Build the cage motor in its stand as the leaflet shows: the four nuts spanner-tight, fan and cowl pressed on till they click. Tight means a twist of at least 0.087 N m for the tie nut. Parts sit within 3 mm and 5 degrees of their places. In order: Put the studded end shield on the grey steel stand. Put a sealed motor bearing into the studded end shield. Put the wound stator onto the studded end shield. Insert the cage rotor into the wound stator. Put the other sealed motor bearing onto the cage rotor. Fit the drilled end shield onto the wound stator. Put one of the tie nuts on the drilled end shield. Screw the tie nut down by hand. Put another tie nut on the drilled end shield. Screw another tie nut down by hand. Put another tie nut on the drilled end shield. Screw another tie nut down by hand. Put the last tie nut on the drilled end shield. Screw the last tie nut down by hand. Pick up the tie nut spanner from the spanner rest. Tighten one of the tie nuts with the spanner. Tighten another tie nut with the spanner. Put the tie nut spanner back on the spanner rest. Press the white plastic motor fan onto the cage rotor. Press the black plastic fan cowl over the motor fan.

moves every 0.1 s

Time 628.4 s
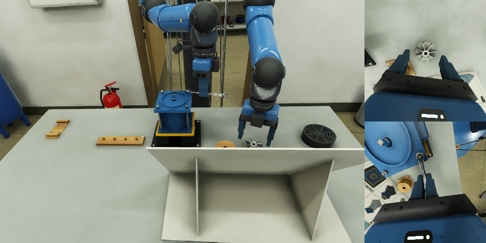C539 R514594402500600501531499595010e473543470 L552623376499600499590500455076e562538451

R497500493500516500500
R497500493499516500500
R497501495499513500500
R498501496500509500500
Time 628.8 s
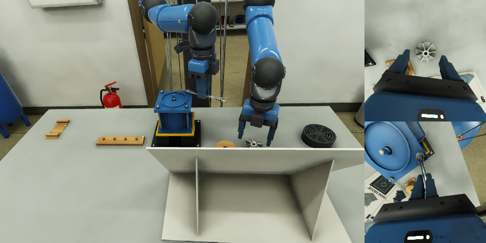C539 R513594399501600501550499587010e473542469 L552623376499600499590500455076e562538451

R499501498500505500500
hold
hold
R499501499500503500500
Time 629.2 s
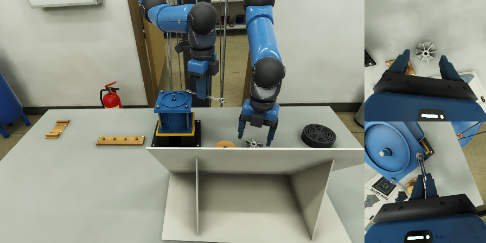C539 R512594399501600501552499585010e474542468 L552623376499600499590500455076e562538451

R498501498500505500500
R498501498500506500500
R498501498500506500500
hold
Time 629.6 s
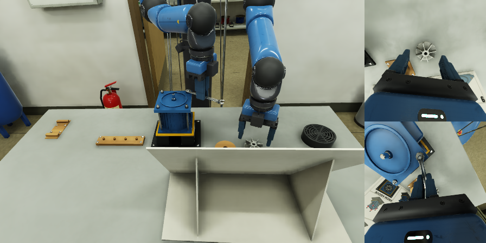C539 R512594398501600501558499582010e474542468 L552623376499600499590500455076e562538451

R500501499500502501500
R500501500
hold
hold
R500501501500498500500
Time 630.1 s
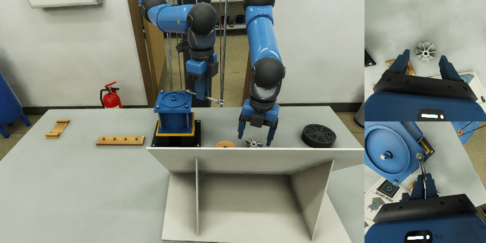C539 R512594398500600501559499581010e474542468 L552623376499600499590500455076e562538451

R501501502500496500500
R501501503500495500500
R501501503500494499500
R500499502
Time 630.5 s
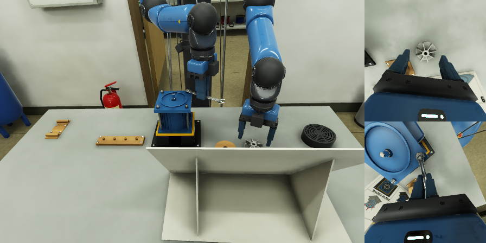C539 R512594399500600501553499585010e474542468 L552623376499600499590500455076e562538451

R500498501
R500495500
R500492500
R499490500
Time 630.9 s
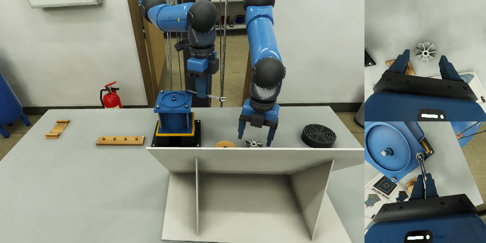C539 R512592399501600501552499585010e474542468 L552623376499600499590500455076e562538451

R499490500
R499492499500501500500
R499495497500503501500
R499496494500505500500
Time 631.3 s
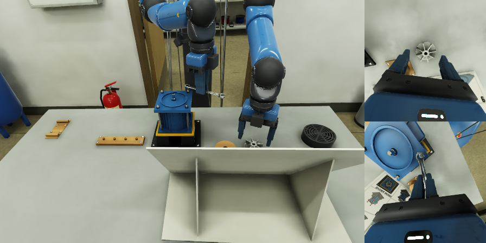C539 R512589398500600501554499584010e474542467 L552623376499600499590500455076e562538451

R498496491500508500500
R496498488500512500500
R495499486500514500500
R495499485500515500500
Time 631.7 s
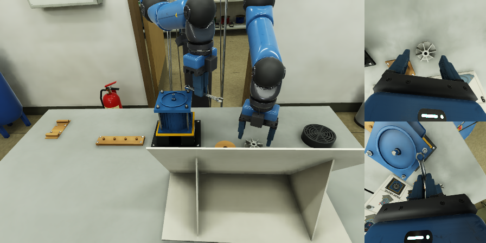C539 R510588393500600501568499574010e475540463 L552623376499600499590500455076e562538451

R494499485499516500500
R493499485499516500500
R493499485500516500500
R493499486500516500500
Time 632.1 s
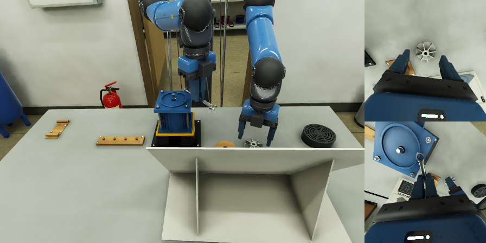C539 R507588386501600501584499555010e475538459 L552623376499600499590500455076e562538451

R492499486500516500500
R491499487500516500500
R492500487500516500500
R492501488499516500500
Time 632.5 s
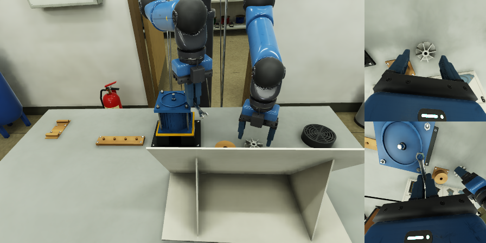C539 R504588380501600501595499533010e475536454 L552623376499600499590500455076e562538451

R492501489499515500500
R494501491500512500500
R495501493500510500500
R497501496500507500500
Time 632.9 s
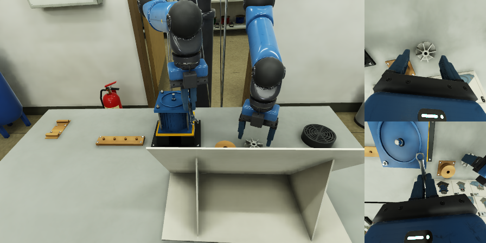C539 R501589376501600500599499515010e474535451 L552623376499600499590500455076e562538451

R498499497500504500500
R499499499
hold
hold
hold
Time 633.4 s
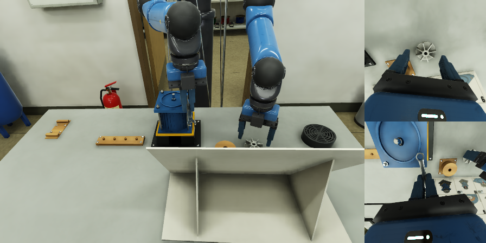C539 R501589375501600500600499510010e474534450 L552623376499600499590500455076e562538451

R500500500
R501500499
R501500497500499500500
R501501496500498500500
R500501495500498500500
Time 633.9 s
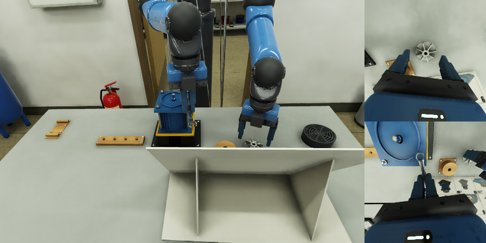C539 R501589374501600500599499511010e475534449 L552623376499600499590500455076e562538451

R501500494500498500500
R501500493500498500500
R501501493500498500500
R501504496
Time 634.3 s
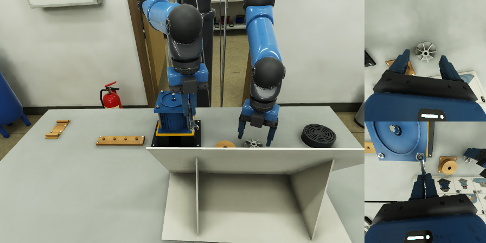C539 R501590371501600501599499514010e476532446 L552623376499600499590500455076e562538451

R500505498499499500500
R500505499
R500504500
R500503500
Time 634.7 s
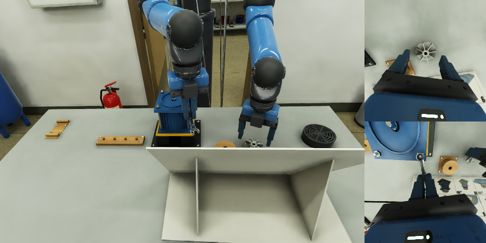C539 R501592370501600500599499515010e476532446 L552623376499600499590500455076e562538451

R500502500
hold
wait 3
R500500501
R500501501
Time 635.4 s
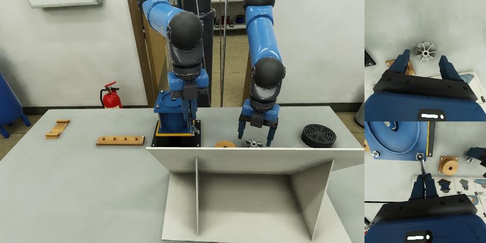C539 R501593370501600500599499515010e476532446 L552623376499600499590500455076e562538451

R501502501
hold
R500501500
hold
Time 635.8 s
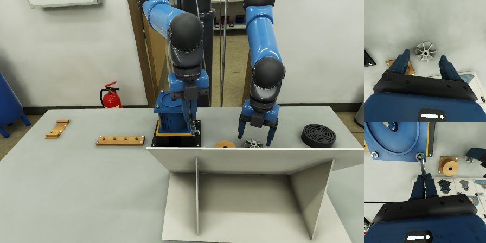C539 R502594370501600500599499515010e476532446 L552623376499600499590500455076e562538451

hold
R500500500
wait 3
R500500500
hold
hold
R500500500
hold
hold
R502500500500497500500
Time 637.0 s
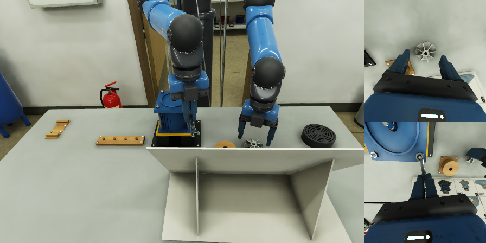C539 R502594370501600500599499515010e476532446 L552623376499600499590500455076e562538451

R503500501500493500500
R505500502500488500500
R507501502500485500500
R507500503500484500500
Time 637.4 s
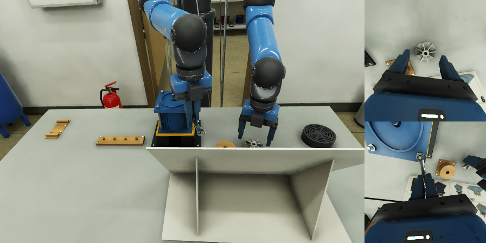C539 R504594371500600500595500531010e477531446 L552623376499600499590500455076e562538451

R507500503500484500500
R507500504500483500500
R507500505500483499500
R507500505500484499500
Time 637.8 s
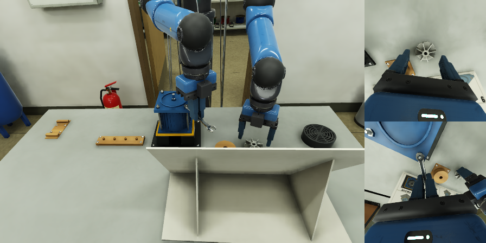C539 R506594372500600500585500552010e478532447 L552623376499600499590500455076e562538451

R507500505500484500500
R507501506500484500500
R506501506500484499500
R506500506500484499500
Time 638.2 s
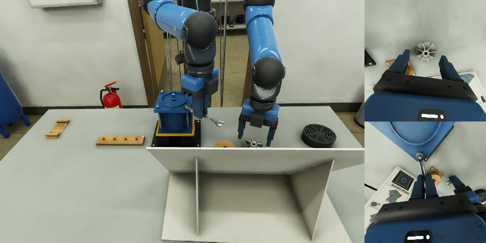C539 R509594375500600500567500574010e479532448 L552623376499600499590500455076e562538451

R505500506500485500500
R504500505500488500500
R503500504500492499500
R502500502500496499500
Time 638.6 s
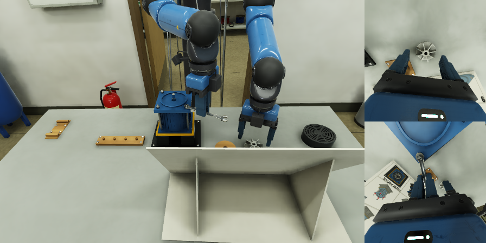C539 R511594377500600500552500586010e479533450 L552623376499600499590500455076e562538451

hold
hold
R500501499500504500500
R498501498500508500500
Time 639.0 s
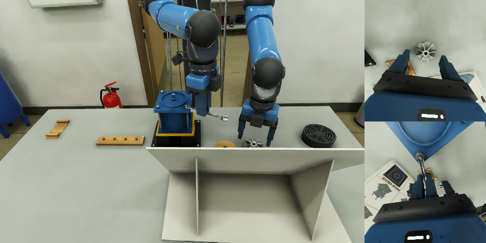C539 R511594377500600500552500585010e479533450 L552623376499600499590500455076e562538451

R496501496500512499500
R495501495500516499500
R494501494500518500500
R494500495500518500500
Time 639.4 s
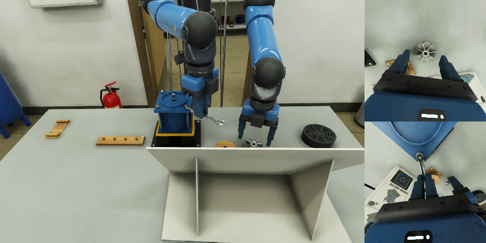C539 R509594374500600501570499572010e478532448 L552623376499600499590500455076e562538451

R493500495499517500500
R493500496500517500500
R493500497500517500500
R493500497500517500500
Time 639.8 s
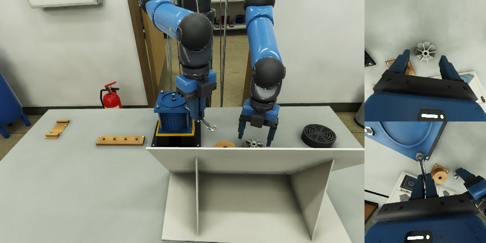C539 R506594372501600501586499551010e477532447 L552623376499600499590500455076e562538451

R492500498500517500500
R492500498500517500500
R492500499500517501500
R492500499500517501500
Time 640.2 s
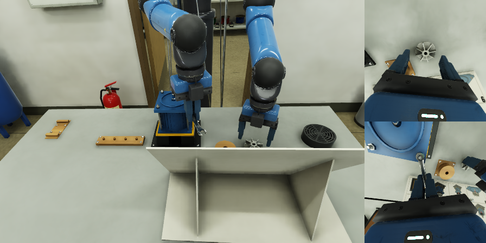C539 R504594371501600501595499530010e476531446 L552623376499600499590500455076e562538451

R492500500500517500500
R492500500499516500500
R493500501500513500500
R495500501500509500500
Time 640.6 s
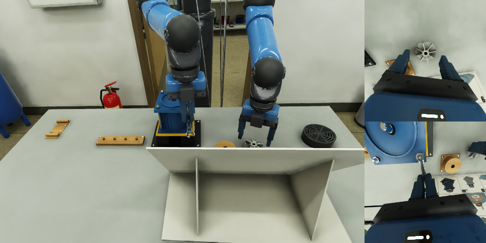C539 R500594370501600500600499503010e475532446 L552623376499600499590500455076e562538451

R497500501500505501500
hold
hold
R499500501500502500500
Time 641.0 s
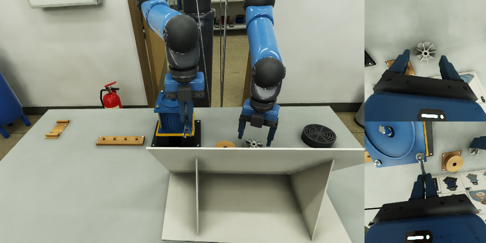C539 R499594370500600500600500498010e475532446 L552623376499600499590500455076e562538451

R498499501500504500500
R496499502500507500500
R495499502500510500500
R496499502500509500500
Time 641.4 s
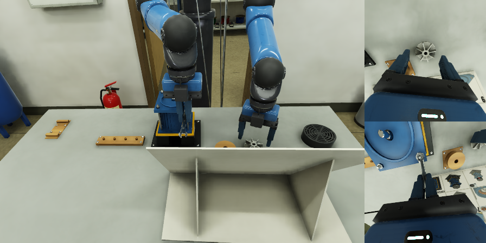C539 R498594370501600500599499487010e474532447 L552623375499600499590500455076e562538451

R497500501500506500500
hold
hold
hold
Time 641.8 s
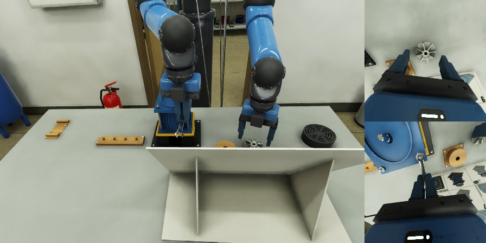C539 R497594370501600500598499482010e474532447 L552623376499600499590500455076e562538451

R499500501500502500500
R498501501500505500500
R496501501500508500500
R495501502500510500500
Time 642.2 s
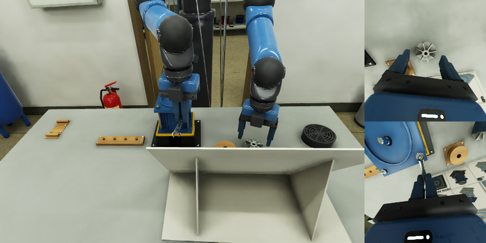C539 R496594371501600500596499473010e473533447 L552623376499600499590500455076e562538451

R496501501499509500500
R497501501500507501500
hold
R500501500499501500500
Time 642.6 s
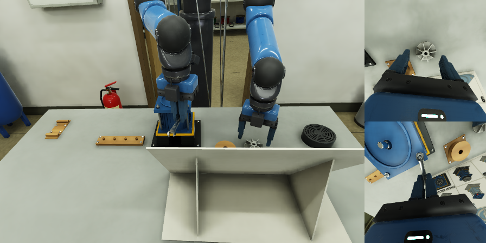C539 R495594371501600500594500465010e473533447 L552623376499600499590500455076e562538451

R500501500
hold
hold
R499501501500503500500
R498501501500505500500
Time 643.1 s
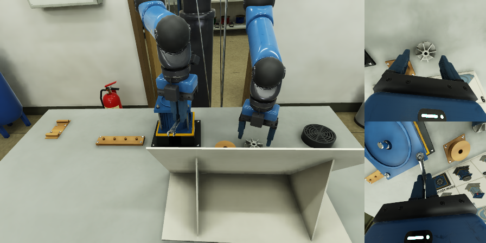C539 R495594371501600500593499464010e472533448 L552623376499600499590500455076e562538451

R497500502499508500500
R496500503499510501500
R496500503500509501500
R497500502500506500500
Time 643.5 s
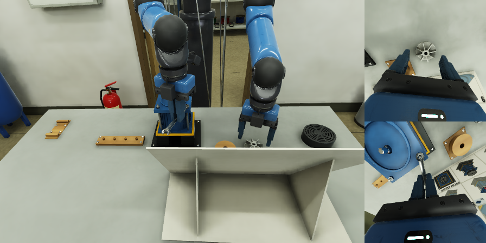C539 R493594372501600500588499452010e472534449 L552623376499600499590500455076e562538451

R499500502500503500500
hold
hold
R499500502500503500500
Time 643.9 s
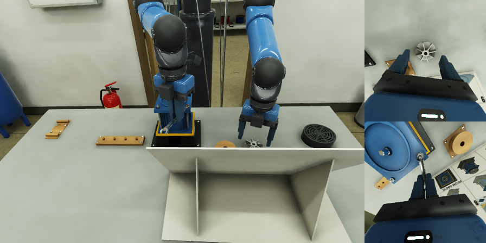C539 R493594372501600500586499449010e471534449 L552623376499600499590500455076e562538451

R499500502500505500500
R498501503500508500500
R497501503500510500500
R497501503500509500500
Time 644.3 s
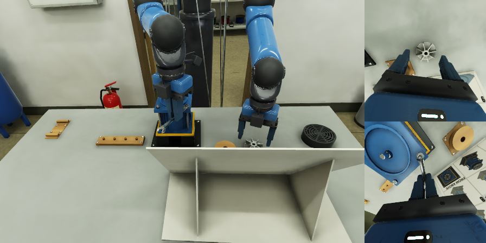C539 R491594373501600499580499440010e471535450 L552623376499600499590500455076e562538451

R498501503500507500500
hold
hold
R500501501500501500500
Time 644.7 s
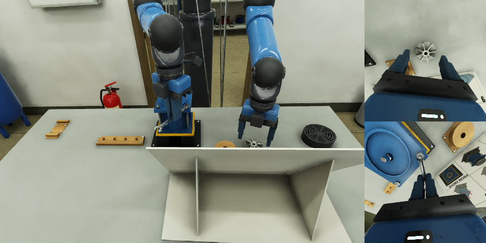C539 R491594373501600499577499436010e471535451 L552623376499600499590500455076e562538451

hold
R500501501500501500500
R500501502500504500500
R499501503500506500500
R498501503500507500500
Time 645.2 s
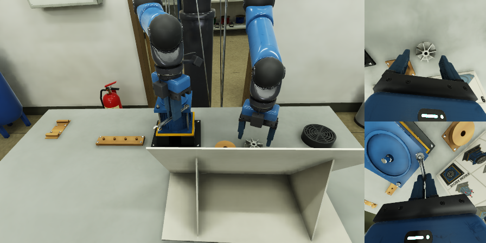C539 R490594374500600499574499433010e470536451 L552623376499600499590500455076e562538451

R498501503500507500500
R499501502500505500500
hold
hold
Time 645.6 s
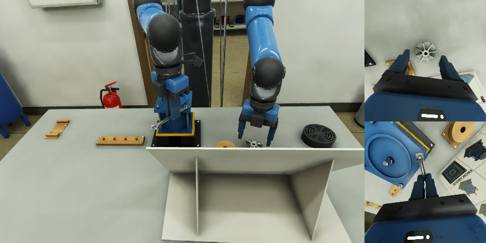C539 R490594374500600499569499428010e470536452 L552623376499600499590500455076e562538451

hold
R500501501500503500500
R499500502500504500500
R499500502500505500500
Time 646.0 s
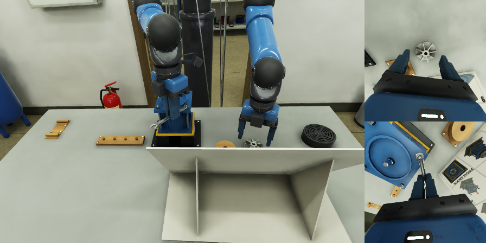C539 R489594375500600499567499426010e470536452 L552623376499600499590500455076e562538451

R499500502501505500500
hold
R500500501500502500500
hold
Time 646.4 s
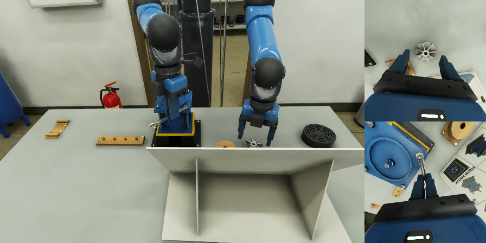C539 R489594375500600499564499423010e470536453 L552623376499600499590500455076e562538451

hold
R501501500500498499500
R501501499500496499500
R502501499500495500500
R502500499500495501500
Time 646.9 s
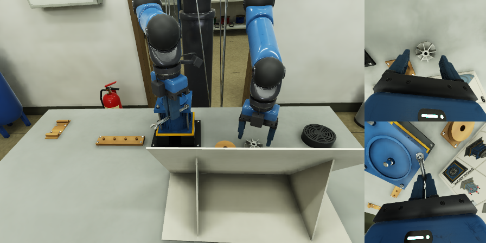C539 R490594375501600499568499426010e470536452 L552623376499600499590500455076e562538451

R501499500500496500500
R501497501
R501494501
R501492501
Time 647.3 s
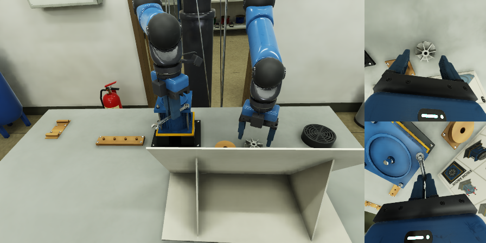C539 R490593374501600499570499429010e470536452 L552623375499600499590500455076e562538451

R501490501
R500489500
R499492499
R497496499
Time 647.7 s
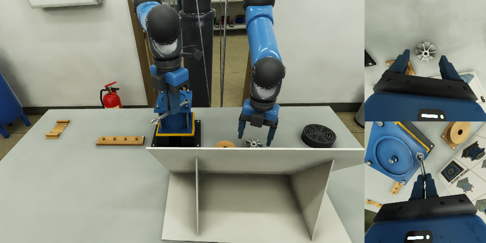C539 R490590375501600499570499429010e470536452 L552623376499600499590500455076e562538451

R492497500
R488498501
R482499501
R477500501
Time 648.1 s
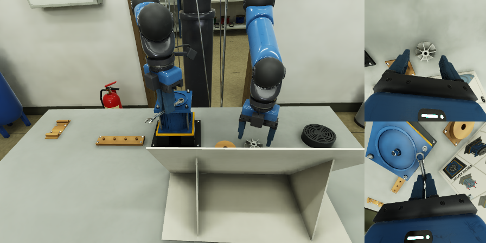C539 R485589374501600500570499429010e468537453 L552623376499600499590500455076e562538451

R477500502
R479501502500500501500
R482501501
R486501501
